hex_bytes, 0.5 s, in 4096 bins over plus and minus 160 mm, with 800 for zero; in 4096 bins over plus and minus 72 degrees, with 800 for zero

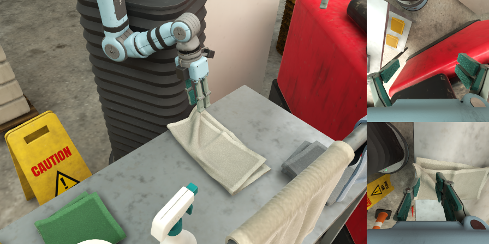R 36 634 734, 15 98 -11, 68 -18 -71, 37. L 450 450 1013, 0 100 0, 42 0 91, 120. Camera 714, -1 70 71, 100 1 0

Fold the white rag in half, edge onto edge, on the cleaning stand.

7A4A727DD7D981C3FCAB5800800800800800800000
